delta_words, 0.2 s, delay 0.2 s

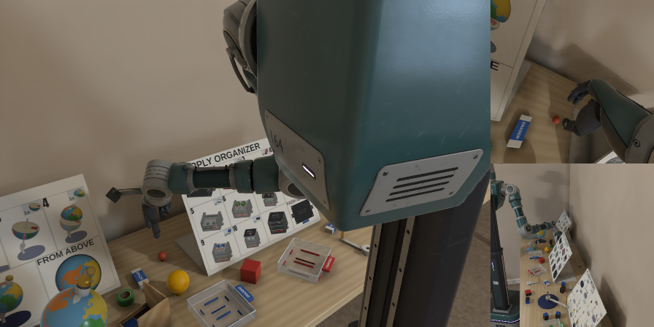R -253 602 850, 0 100 0, -39 0 92, 38, tips 14 21 124, 24 73 125, 6 73 125, -10 40 66, -21 39 60. Base. Camera 709, -1 44 90, 100 2 0

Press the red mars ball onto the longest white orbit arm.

R right 13 down 23 near 3 cw 4 close 1t500501500i500499500m500499500r500500500l500500500 B500500500
